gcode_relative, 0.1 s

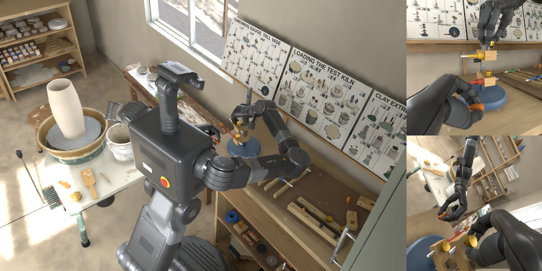R 469 49 197, 27 20 -94, -28 95 13, 17, tips 15 31 125, 24 65 126, 6 62 125, -10 43 56, -22 42 51. L 404 141 61, 16 -73 -66, -88 19 -44, 9, tips 15 -34 125, 24 -59 126, 6 -58 126, -10 -42 59, -21 -40 54. Base. Camera -613 -739 1315, 54 51 -67, 69 -72 0

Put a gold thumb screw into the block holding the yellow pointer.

T1 G91 G1 X0.2 Y0.2 Z-1.6 A0.0 B0.0 C0.0 S2.1
T2 G91 G1 X0.0 Y0.0 Z0.0 A0.0 B0.0 C0.0 S0.0
